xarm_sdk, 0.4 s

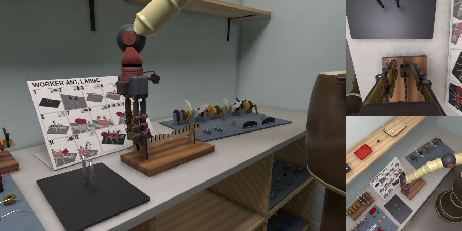R 288 687 110, 0 0 -100, 94 35 0, 36. Base. Camera -431 849 338, 90 -36 -23, -37 -93 0
arm.set_servo_cartesian([288.3, 687.3, 110.5, -180.0, -0.1, 110.4])
arm.set_gripper_position(234)
base.move(0.0, 0.0, 0.0)

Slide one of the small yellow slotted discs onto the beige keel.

arm.set_servo_cartesian([307.3, 653.7, 151.4, -179.9, 0.0, 110.4])
arm.set_gripper_position(299)
base.move(0.0, 0.1, 0.0)
